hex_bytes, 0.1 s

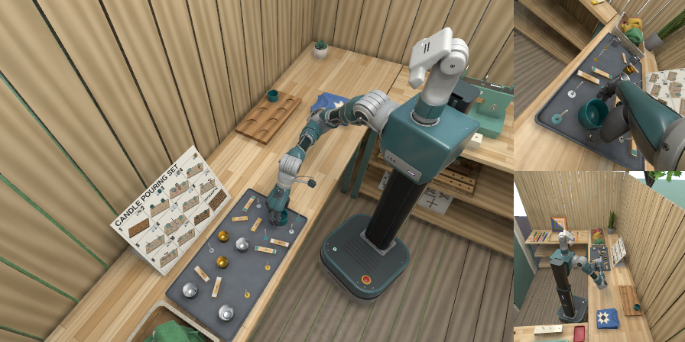R 24 1140 647, 1 100 -1, -53 0 -85, 73, tips 15 3 124, 24 91 125, 7 92 125, -10 41 66, -22 40 59. Base. Camera 1187, -5 79 61, 100 6 0

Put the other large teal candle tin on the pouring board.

8008008008008008004237FE81E8008017E98008017EA800800800800800800800800800800
